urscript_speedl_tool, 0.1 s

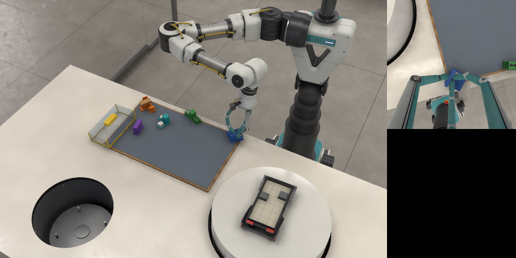R 128 1325 1155, -17 97 -14, -28 9 96, 10, tips 0 -13 198, 9 6 198, -8 6 198. Base. Camera 1374, -2 75 67, 100 3 0

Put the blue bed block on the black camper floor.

speedl(in_tool([-0.001, -0.001, -0.015, 0.00, 0.00, 0.00]), a=5)
rq_move(255)
set_thumb([0.000, 0.000, 0.000])
set_index([0.000, 0.000, 0.000])
set_middle([0.000, 0.000, 0.000])
set_base([0.000, 0.000, 0.00])
